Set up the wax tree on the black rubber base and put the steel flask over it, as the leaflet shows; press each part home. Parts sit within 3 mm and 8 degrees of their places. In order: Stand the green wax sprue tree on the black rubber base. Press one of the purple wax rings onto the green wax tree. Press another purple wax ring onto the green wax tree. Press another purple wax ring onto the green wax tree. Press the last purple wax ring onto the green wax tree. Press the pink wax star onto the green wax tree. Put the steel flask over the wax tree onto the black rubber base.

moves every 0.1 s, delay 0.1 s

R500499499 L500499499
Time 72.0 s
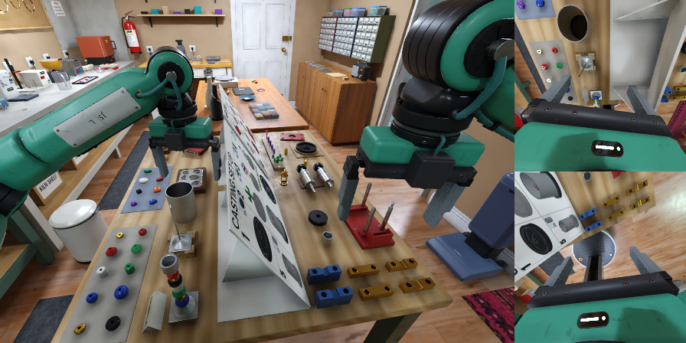C534 R546559308499600501600501491110e628546298 L463574352499600499600501491110e386558320

L496499501e497497498
L491499504500500500496e491492494
L481501512e485485489
L472503523e480479484
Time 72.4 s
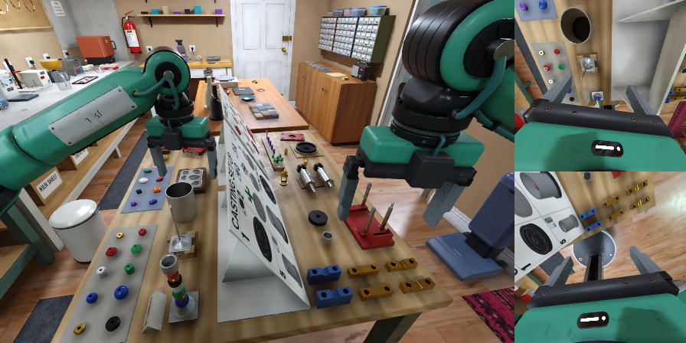C534 R546559308499600500600501491110e628546298 L460574354499600499600501491106e384556319

L468509531e484477485
L470516537501500500496e490486490
L476525535e497502498
L483535530
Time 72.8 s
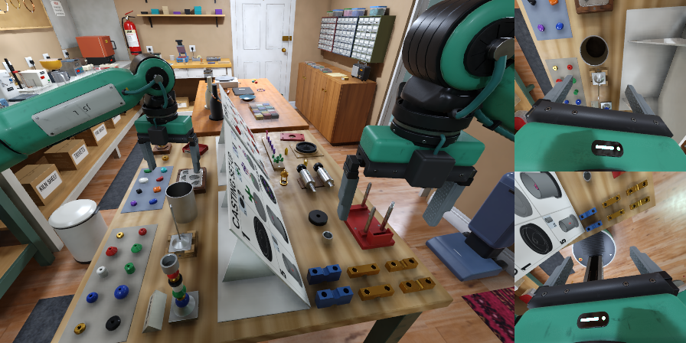C534 R546559308499600501600501491110e628546298 L447579368500600499600500491102e377548313

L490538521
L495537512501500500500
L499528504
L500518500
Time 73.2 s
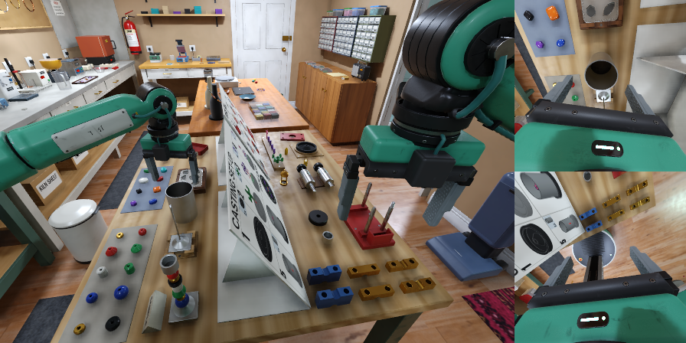C534 R546559308499600500600501491110e628546298 L443595376500600499600500491102e377554313

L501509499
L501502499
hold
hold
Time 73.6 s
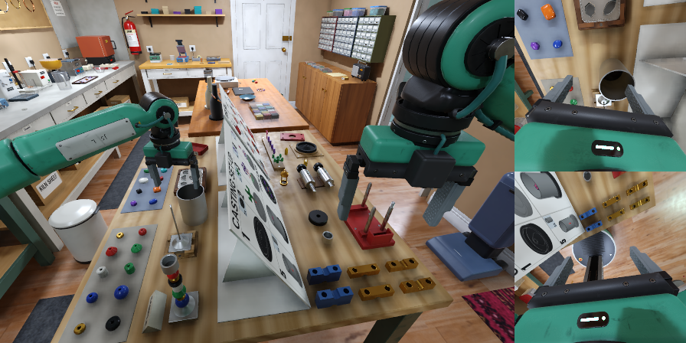C534 R546559308499600501600501491110e628546298 L444599376500600500600500491102e376556313

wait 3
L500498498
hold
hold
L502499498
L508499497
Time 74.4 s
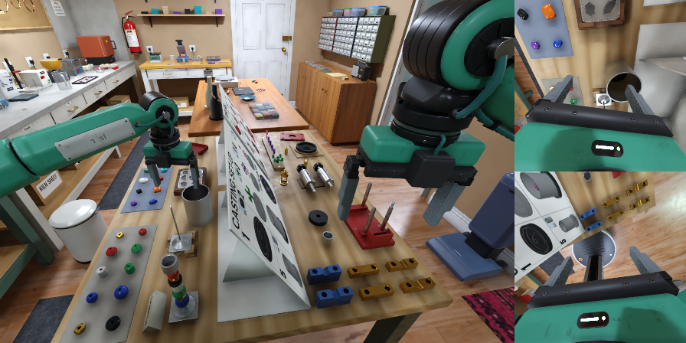C534 R546559308499600501600501491110e628546298 L443598376500600500600500491102e376556313

L515499495
L523499492
L528499491
L524499492
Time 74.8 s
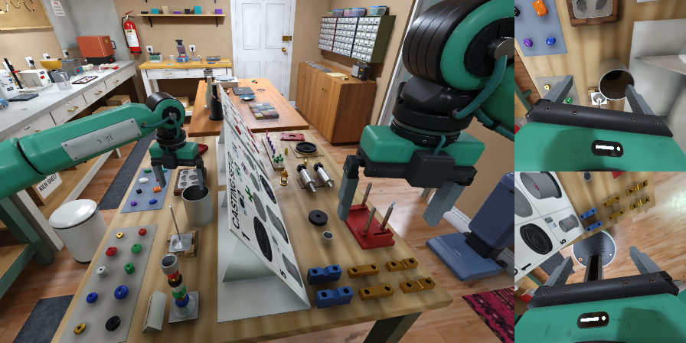C534 R546559308499600500600501491110e628546298 L449598374500600500600500491102e379556315

L516499494
L507499497
hold
hold
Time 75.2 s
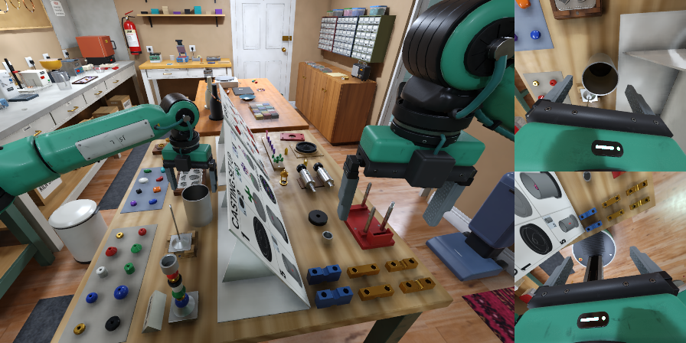C534 R546559308499600500600501491110e628546298 L456598372500600500600500491102e382556318

L505504498
L509511498
L508520499
L503526499
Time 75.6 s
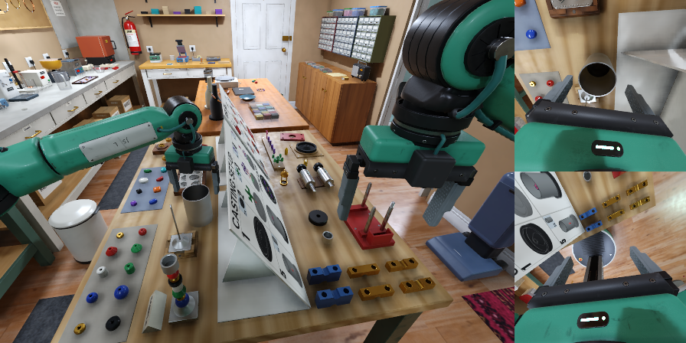C534 R546559308499600501600501491110e628546298 L458601372500600500600500491102e383557319

L500522499
L499514499e500504500
L500505498
hold
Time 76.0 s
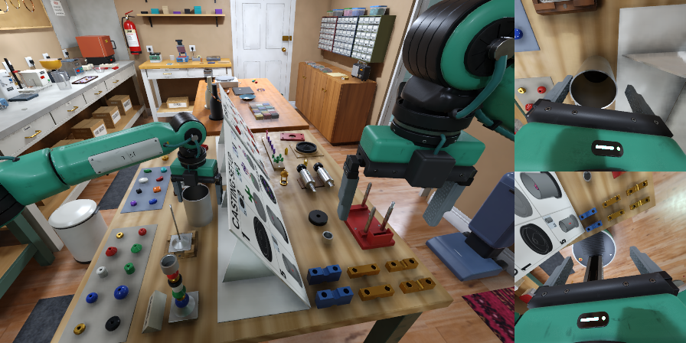C534 R546559308499600500600501491110e628546298 L459610372500600500600500491102e383561319

L500499499
L500499500500500500460
L500499499500500500460
L500499499500500500460
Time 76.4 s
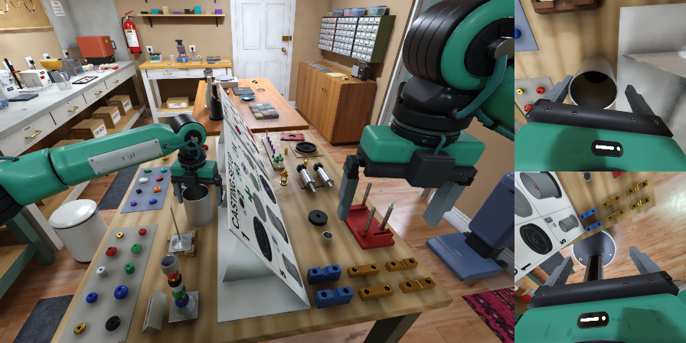C534 R546559308499600501600501491110e628546298 L459610372500600500600500491094e383561319

L500499499500500500460
L500499499500500500490
L500499499500500500490
L500499499500500500490
hold
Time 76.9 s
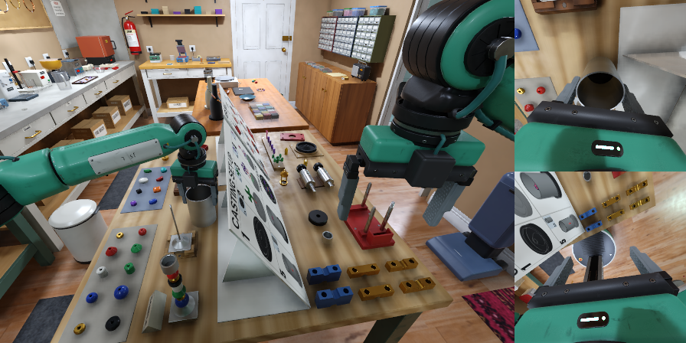C534 R546559308499600501600501491110e628546298 L459610372500600500600500491075e383561319

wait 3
L499494499
L496487498
L489475498
L482464497
L475456496
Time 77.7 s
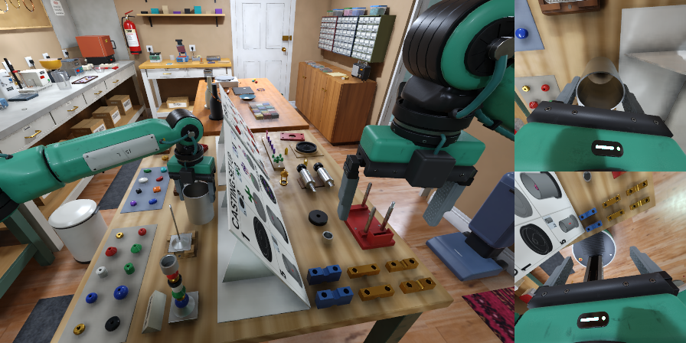C534 R546559308499600500600501491110e628545298 L457605372500600499600500491075e382559317

L473452496
L479448496
L487444497e500474496
L495442498e505461496
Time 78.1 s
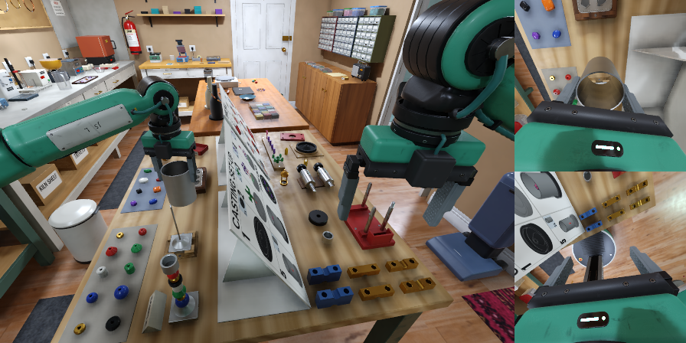C534 R546559308499600501600501491110e629546298 L447586371500600500600500491075e377552313

L500442499e508453494
L501441499501500500500e511451493
L501441499e513453491
L500443499e516454490
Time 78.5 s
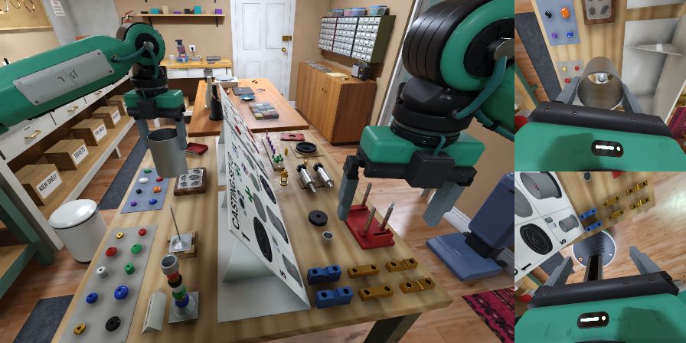C534 R546559308499600500600501491110e628546298 L445562370500600500600500491075e379533310

L500443498e518457490
L500450498e518463491
L500458499e517471493
L500471499e513481496
